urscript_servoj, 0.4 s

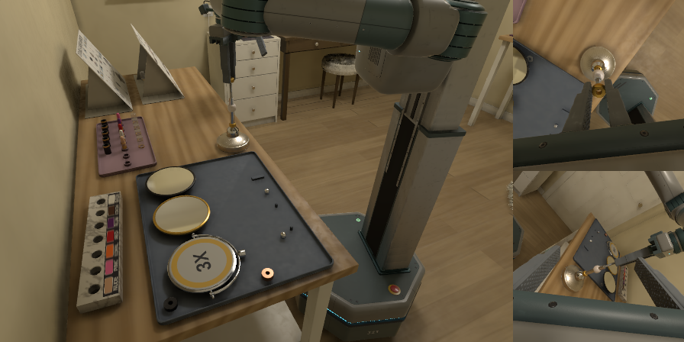R joints 76 86 -84 107 -22 73 -143, 435 -334 307, -10 94 -33, 61 32 72, 128. L joints 97 3 -91 92 -83 89 58, 536 -113 249, 0 0 -100, -52 -85 0, 22. Torso joints 744. Base. Camera 561 920 614, -9 -81 -58, -99 11 0
servoj([1.3217, 1.4936, -1.4745, 1.8640, -0.3808, 1.2705, -2.4912]) # right
rq_move(0) # right
servoj([1.6897, 0.0482, -1.5833, 1.6113, -1.4553, 1.5544, 1.0094]) # left
rq_move(211) # left
set_torso([0.744])
set_base([0.000, 0.000, 0.0000])

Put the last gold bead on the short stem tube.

servoj([1.6801, 0.0523, -1.5908, 1.6163, -1.4654, 1.5467, 1.0096]) # left
rq_move(255) # left
set_base([0.000, 0.000, 0.0001])
